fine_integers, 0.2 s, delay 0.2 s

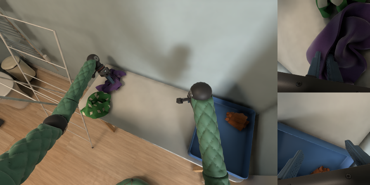R 751 -129 182, 7 -8 -99, 78 62 0, 95. L 797 471 39, -16 -65 -75, 19 72 -67, 15. Base. Camera 368 -44 953, 41 27 -87, 43 -90 -8
75063,-12883,18192,13221,27423,-722,9455,79728,47056,3908,-3580,-28352,10811,1533,0,0,0

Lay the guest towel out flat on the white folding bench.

75040,-12899,18202,13221,27421,-721,9455,79649,46936,4027,-3573,-28346,10826,736,1,3,2
